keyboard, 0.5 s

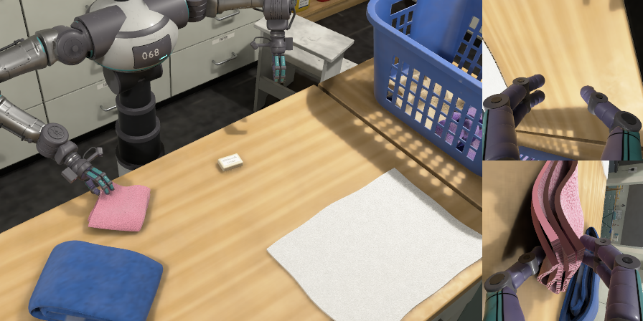R -250 1041 916, 75 41 -52, 33 -91 -24, 26, tips 0 -19 96, 8 19 97, -8 18 97. L 142 936 1232, 6 87 -49, -12 49 86, 29, tips 0 20 96, 8 -20 97, -8 -19 97. Camera 1076, 4 71 70, 100 -5 0

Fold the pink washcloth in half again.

R> d1 r2 s1 x1 L> x1
